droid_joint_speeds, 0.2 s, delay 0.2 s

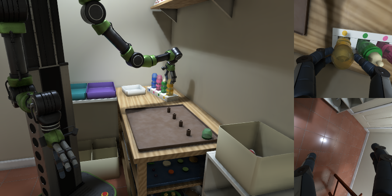R joints 14 -11 117 0 -103 0, 471 -320 907, 66 -17 -73, 71 -18 68, 126, tips 0 -75 146, 12 74 147, -12 74 147. L joints 62 37 63 -39 -97 -95, 303 787 956, 3 1 -100, -88 47 -2, 45, tips 0 32 145, 12 -30 146, -12 -30 146. Torso joints 696. Base. Camera 994 -642 1350, -51 80 -32, 84 54 0

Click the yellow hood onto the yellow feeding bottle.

[0.01, 0.00, 0.00, 0.00, 0.00, -0.01, 0.00, 0.000, 0.000, 0.000, 0.000, 0.000, 0.000, 0.000, 0.000, 0.000, 0.00, -0.01, 0.01, 0.00, -0.01, 0.00, 0.54, 0.000, 0.031, 0.000, 0.000, -0.033, 0.000, 0.000, -0.033, 0.000, 0.000, 0.000, 0.000, 0.00]
